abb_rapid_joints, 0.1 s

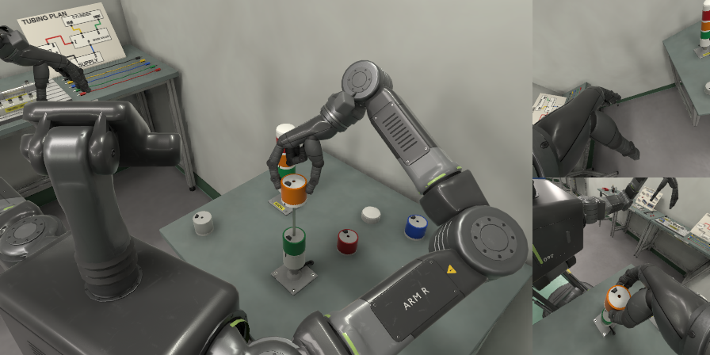R joints 106 33 -70 88 136 -95 -23, 382 -73 278, -37 -6 -93, -16 99 0, 44, tips 16 15 124, 24 73 126, 6 73 126, -10 43 56, -22 41 51. L joints 99 83 -30 96 89 -116 11, 337 502 359, 0 0 -100, -100 0 0, 96, tips 15 12 123, 21 -106 124, 4 -106 125, -13 -107 122, -28 -104 102. Torso joints 214. Base. Camera -108 -324 732, 66 42 -62, 50 -86 -5
T_ROB_R: MoveAbsJ [106.1,32.9,-69.7,88.1,136.4,-94.8,-22.7], vmax, fine, tool0;
T_ROB_R: g_MoveTo 43.6;
T_ROB_R: Set_thumb [15.7,14.6,124.3];
T_ROB_R: Set_index [24.2,73.4,125.5];
T_ROB_R: Set_middle [6.3,73.1,125.5];
T_ROB_R: Set_ring [-9.9,42.8,55.8];
T_ROB_R: Set_little [-21.5,41.3,51.1];
T_ROB_L: MoveAbsJ [98.6,83.1,-29.7,96.5,88.7,-115.6,10.9], vmax, fine, tool0;
T_ROB_L: g_MoveTo 96.0;
T_ROB_L: Set_thumb [15.0,12.0,123.1];
T_ROB_L: Set_index [21.1,-105.7,124.2];
T_ROB_L: Set_middle [4.0,-106.2,125.3];
T_ROB_L: Set_ring [-12.5,-106.9,121.5];
T_ROB_L: Set_little [-28.1,-104.4,102.2];
Set_torso [214.4];
Set_base [0.0,0.0,0.0];

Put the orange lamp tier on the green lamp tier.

T_ROB_R: MoveAbsJ [104.4,33.6,-69.9,89.6,135.3,-93.7,-23.3], vmax, fine, tool0;
T_ROB_R: g_MoveTo 28.7;
T_ROB_R: Set_thumb [16.3,27.0,122.9];
T_ROB_R: Set_index [23.5,67.1,124.5];
T_ROB_R: Set_middle [6.2,67.0,124.0];
T_ROB_R: Set_ring [-10.1,43.1,55.5];
T_ROB_R: Set_little [-21.1,41.3,51.1];
Set_base [-0.1,0.0,0.0];
